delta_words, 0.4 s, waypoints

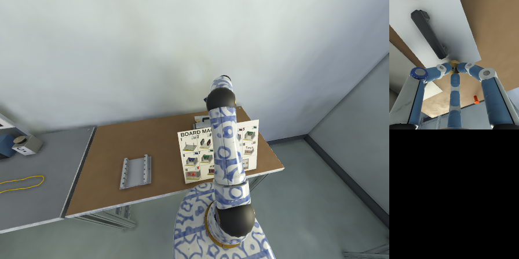R 153 616 654, -1 100 0, 78 0 63, 13, tips 0 -14 146, 13 8 147, -11 9 147. Base. Camera 1596, 0 75 66, 100 0 0

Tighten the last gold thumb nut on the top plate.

R down 4 near 2 tipnear 1 cw 52 open 4t500500500i501500500m493495502 B500500500
